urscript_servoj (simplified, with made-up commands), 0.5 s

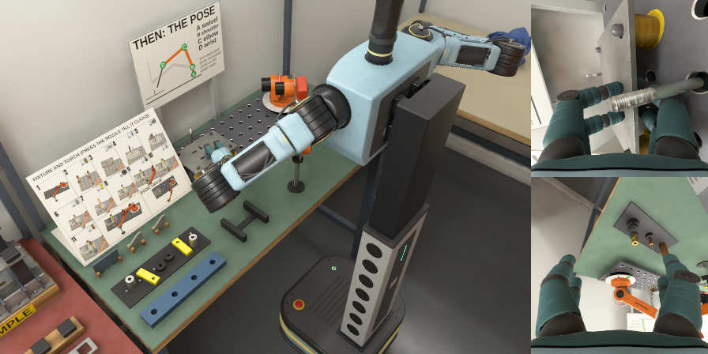R joints 98 144 -110 135 97 -62 -140, 248 -419 1042, 41 29 -87, -58 81 0, 112, tips 19 -66 131, 19 66 131, -19 66 131, -19 -66 131. L joints 39 62 -91 110 138 41 -68, 496 203 926, 88 -24 -40, -39 10 -92, 11, tips 18 25 133, 19 -3 117, -19 0 110, -19 25 133. Torso joints 824. Base. Camera -443 941 1987, 48 -52 -70, -74 -68 -1
right: servoj([1.7040, 2.5214, -1.9244, 2.3595, 1.6905, -1.0896, -2.4397])
right: rq_move(0)
right: set_thumb([0.019, -0.066, 0.131])
right: set_index([0.019, 0.066, 0.131])
right: set_middle([-0.019, 0.066, 0.131])
right: set_ring([-0.019, -0.066, 0.131])
left: servoj([0.6771, 1.0752, -1.5840, 1.9176, 2.3998, 0.7214, -1.1846])
left: rq_move(229)
left: set_thumb([0.018, 0.025, 0.133])
left: set_index([0.019, -0.003, 0.117])
left: set_middle([-0.019, 0.000, 0.110])
left: set_ring([-0.019, 0.025, 0.133])
set_torso([0.824])
set_base([0.000, 0.000, 0.0000])

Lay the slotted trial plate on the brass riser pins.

right: servoj([1.7036, 2.5214, -1.9224, 2.3622, 1.6900, -1.0904, -2.4367])
left: servoj([0.5714, 1.2208, -1.6093, 2.0738, 2.2466, 0.7940, -1.0971])
left: rq_move(133)
left: set_thumb([0.019, 0.036, 0.130])
left: set_index([0.019, -0.033, 0.131])
left: set_middle([-0.019, -0.033, 0.131])
left: set_ring([-0.019, 0.037, 0.130])
set_base([0.000, 0.000, -0.0009])
